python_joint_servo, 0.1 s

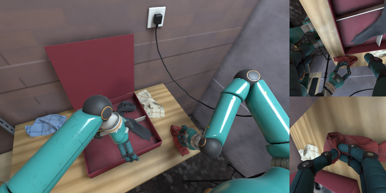R joints 138 45 -99 142 68 -94 -36, 413 -80 793, 57 -16 -81, -77 23 -59, 0, tips 0 -7 144, 12 9 145, -12 9 145. L joints 127 91 -71 116 128 -85 -141, 425 189 932, -12 -36 -93, 95 -30 0, 110, tips 0 64 146, 12 -63 147, -12 -63 147. Torso joints 299. Base. Camera 224 278 1447, 56 -34 -75, -43 -90 8
right.servo_j([2.413, 0.781, -1.722, 2.472, 1.182, -1.646, -0.620])
right.gripper.move(0.000)
right.move_thumb(0.000, -0.007, 0.144)
right.move_index(0.012, 0.009, 0.145)
right.move_middle(-0.012, 0.009, 0.145)
left.servo_j([2.213, 1.593, -1.240, 2.021, 2.239, -1.484, -2.464])
left.gripper.move(0.110)
left.move_thumb(0.000, 0.064, 0.146)
left.move_index(0.012, -0.063, 0.147)
left.move_middle(-0.012, -0.063, 0.147)
torso.move(0.299)
base.move(0.000, 0.000, 0.000)

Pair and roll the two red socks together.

right.servo_j([2.411, 0.791, -1.715, 2.471, 1.193, -1.633, -0.635])
right.move_thumb(0.000, -0.002, 0.141)
right.move_index(0.012, 0.005, 0.144)
right.move_middle(-0.012, 0.003, 0.143)
